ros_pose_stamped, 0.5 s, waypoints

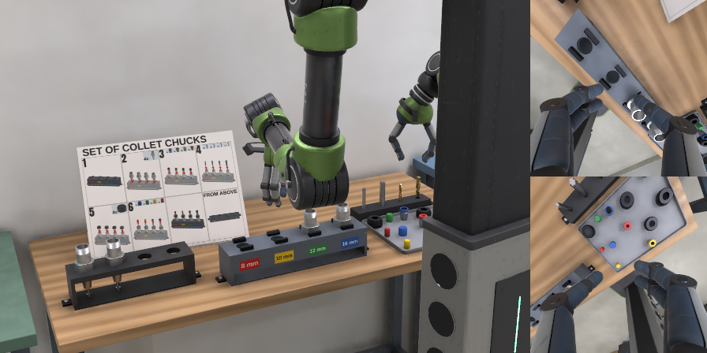R 446 -308 1053, 0 0 -100, -66 -75 0, 43, tips 0 -31 146, 12 29 147, -12 29 147. L 506 65 1007, -1 1 -100, 59 -81 -2, 42, tips 0 30 145, 12 -29 146, -12 -30 147. Base. Camera -957 954 1690, 81 -47 -35, -51 -86 -3
right_pose: {position: {x: 0.4463, y: -0.3076, z: 1.0527}, orientation: {x: 0.936, y: -0.351, z: 0.001, w: 0.000}}
right_gripper: {position: 0.0431}
right_thumb: {thumb_x: 0.0000, thumb_y: -0.0308, thumb_z: 0.1456}
right_index: {index_x: 0.0115, index_y: 0.0295, index_z: 0.1466}
right_middle: {middle_x: -0.0115, middle_y: 0.0295, middle_z: 0.1466}
left_pose: {position: {x: 0.5058, y: 0.0653, z: 1.0072}, orientation: {x: -0.951, y: -0.309, z: 0.004, w: 0.008}}
left_gripper: {position: 0.0425}
left_thumb: {thumb_x: 0.0000, thumb_y: 0.0300, thumb_z: 0.1450}
left_index: {index_x: 0.0115, index_y: -0.0294, index_z: 0.1465}
left_middle: {middle_x: -0.0115, middle_y: -0.0297, middle_z: 0.1467}
base: {forward: 0.0000, left: 0.0000, turn_left: 0.000}

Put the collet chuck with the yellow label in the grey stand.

right_pose: {position: {x: 0.4463, y: -0.3072, z: 1.0528}, orientation: {x: 0.936, y: -0.351, z: 0.001, w: 0.001}}
right_gripper: {position: 0.0430}
right_thumb: {thumb_x: 0.0000, thumb_y: -0.0303, thumb_z: 0.1459}
right_index: {index_x: 0.0115, index_y: 0.0298, index_z: 0.1467}
right_middle: {middle_x: -0.0115, middle_y: 0.0298, middle_z: 0.1467}
left_pose: {position: {x: 0.5565, y: 0.2696, z: 1.0182}, orientation: {x: -0.948, y: -0.318, z: 0.000, w: 0.005}}
left_gripper: {position: 0.0428}
left_thumb: {thumb_x: 0.0000, thumb_y: 0.0301, thumb_z: 0.1450}
left_index: {index_x: 0.0115, index_y: -0.0298, index_z: 0.1467}
left_middle: {middle_x: -0.0115, middle_y: -0.0302, middle_z: 0.1468}
base: {forward: -0.0001, left: -0.0001, turn_left: 0.000}
